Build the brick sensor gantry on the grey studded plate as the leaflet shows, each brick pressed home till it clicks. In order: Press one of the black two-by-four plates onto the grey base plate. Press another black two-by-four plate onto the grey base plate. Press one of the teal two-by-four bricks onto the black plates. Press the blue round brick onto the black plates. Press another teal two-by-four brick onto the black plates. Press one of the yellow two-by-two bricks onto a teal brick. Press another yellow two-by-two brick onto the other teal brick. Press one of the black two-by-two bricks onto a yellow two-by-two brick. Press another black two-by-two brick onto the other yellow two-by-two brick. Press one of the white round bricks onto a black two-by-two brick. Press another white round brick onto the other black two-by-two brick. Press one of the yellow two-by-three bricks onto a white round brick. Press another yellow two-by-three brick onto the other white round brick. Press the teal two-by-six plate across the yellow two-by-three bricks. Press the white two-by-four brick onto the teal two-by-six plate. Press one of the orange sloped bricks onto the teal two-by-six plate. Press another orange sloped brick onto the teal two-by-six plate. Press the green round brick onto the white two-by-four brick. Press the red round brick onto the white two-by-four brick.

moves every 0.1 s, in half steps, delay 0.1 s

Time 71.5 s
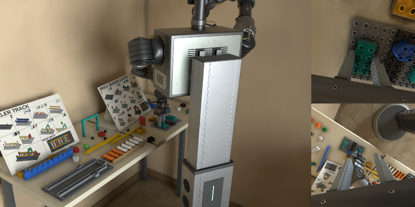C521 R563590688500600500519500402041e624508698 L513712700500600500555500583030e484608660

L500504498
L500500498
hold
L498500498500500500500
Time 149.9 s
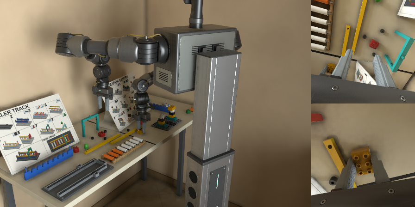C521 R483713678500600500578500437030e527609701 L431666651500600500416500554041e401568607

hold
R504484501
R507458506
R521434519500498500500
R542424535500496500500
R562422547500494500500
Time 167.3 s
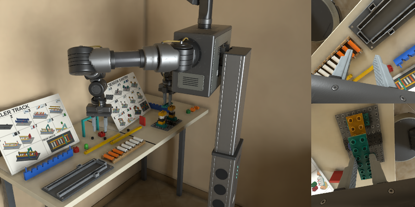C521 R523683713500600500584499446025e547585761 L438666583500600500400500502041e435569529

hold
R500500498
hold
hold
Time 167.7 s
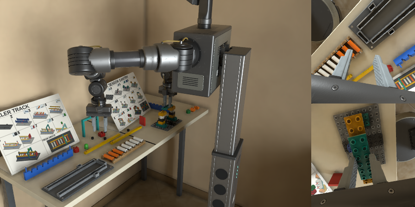C521 R523684713500600500584500446025e548586761 L438666583500600500400500502041e435569529

R500506502
R500512502502502500500
R500514500
R500510498
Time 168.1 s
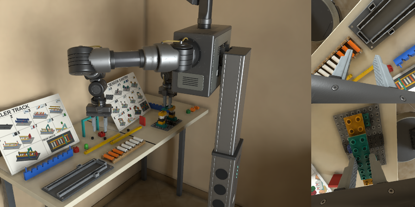C521 R523686713500600500584500445025e547587761 L438666583500600500400500502041e435569529

R500506498
R500504500
R500504500
hold
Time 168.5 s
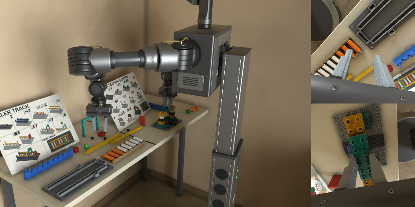C521 R523687713500600501584500445025e547588760 L438666583500600500400500502041e435569529

R500504500
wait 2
R500508500
R500510500
R500512500
R500512500
hold
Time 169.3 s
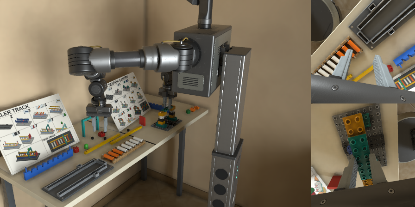C521 R523687713500600501584500445025e547588760 L439666583500600500400500502041e435569529

hold
R500506500
R500502500
hold
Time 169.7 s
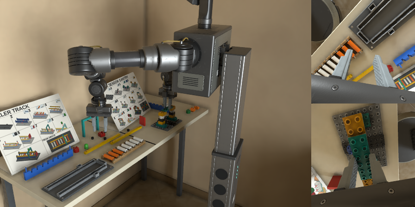C521 R523687713500600501584500445025e547588760 L438666583500600500400500502041e435569529

hold
hold
R500502500500500500521
hold
hold
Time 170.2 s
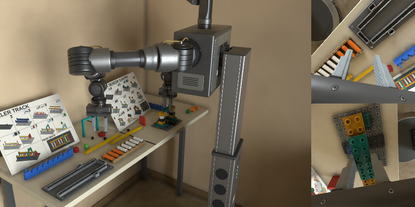C521 R523688713500600501584500445037e547588760 L438666583500600500400500502041e435569529

hold
R501486504
R501462515
R498456540500492500500
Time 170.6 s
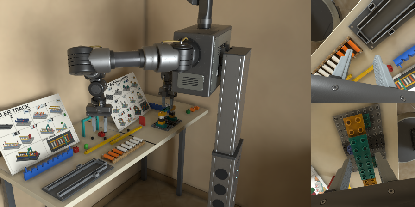C521 R523686713500600501584500445046e548588760 L438666583500600500400500502041e435569529

R499470575500480500500e560456527
R500490602500468500500
R500500618500460500500
R500506620498454500500
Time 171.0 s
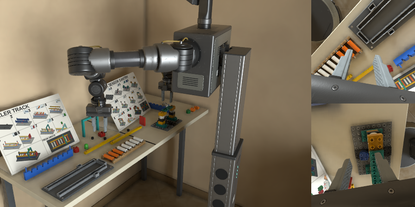C521 R522681732500600500592500462046e561579766 L438666583500600500400500502041e435569529

R500510620500450500500
R498516618500448500500
R500522618502448500500e524496503
R503530615500448502500e506498501
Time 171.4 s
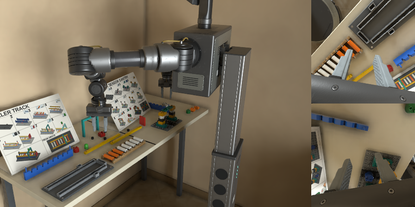C521 R522684755500600500600500495046e569578767 L438666583500600500400500502041e435568529

R505538613500448502500
R506548611502448500500
R505558605502452500500
R503562595502458500500
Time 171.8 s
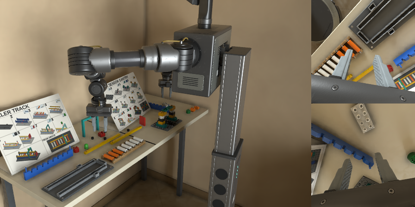C521 R523692774500600499597500525046e568579767 L439666583500600500400500502041e435569529

R504564580502466500500
R502558558502476500500
R504550531e477548485
R502534511
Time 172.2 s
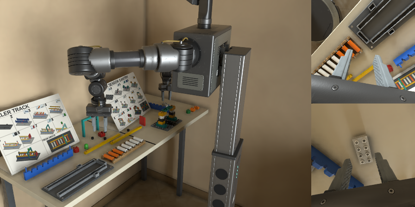C521 R523703789500600499590500545046e560588764 L438666583500600500400500502041e435569529

R502518500
hold
hold
hold
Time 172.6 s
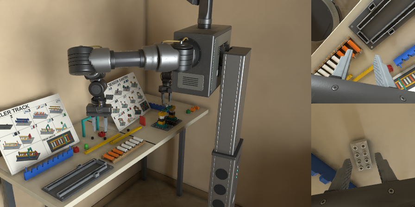C521 R524707790500600500589500545046e558592763 L438666583500600500400500502041e435569529

hold
R498518500
R498534500
R498536500
